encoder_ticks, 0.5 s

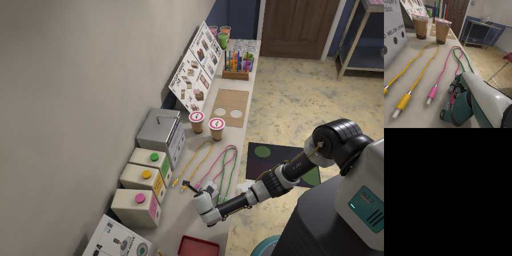R joints 9 14 68 -23 -101 158, 328 -477 0, 17 -37 -92, -90 -43 0, 10, tips 17 28 105, 18 62 106, 6 44 71, -10 40 64, -21 39 57. Torso joints 447. Base. Camera 512 68 1099, -20 -65 -74, -91 40 -10
2155,2209,2822,1791,895,3840,10,17,28,105,18,62,106,6,44,71,-10,40,64,-21,39,57,447,0,0,2048

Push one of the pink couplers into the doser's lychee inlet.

2147,2205,2839,1788,886,3840,14,17,27,106,17,67,108,6,43,75,-10,40,65,-21,39,59,447,0,0,2048
